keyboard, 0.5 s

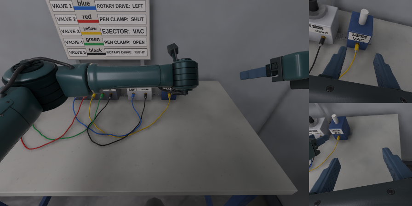R 271 166 338, -22 57 79, 96 -1 27, 75. L 71 267 464, 2 56 83, 100 0 -2, 49. Base. Head 0 38. Camera 1283, 0 62 79, 100 0 0

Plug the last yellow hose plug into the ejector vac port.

L> r12 s5 z20
